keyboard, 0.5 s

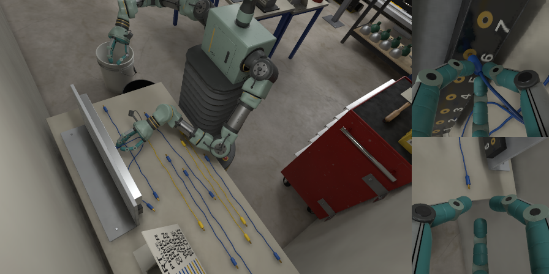R -269 816 899, -16 63 -76, -97 -23 1, 26, tips 0 -21 147, 18 10 147, -18 10 147. L -177 943 525, -73 39 -55, -29 55 78, 11, tips 0 12 148, 14 -9 147, -11 -6 147. Base. Camera 1018, 17 83 54, 98 -20 0

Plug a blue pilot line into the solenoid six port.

L> a6 r2 s5 x11 thumb 0 -6 -3 index -8 4 -4 middle 7 4 -4
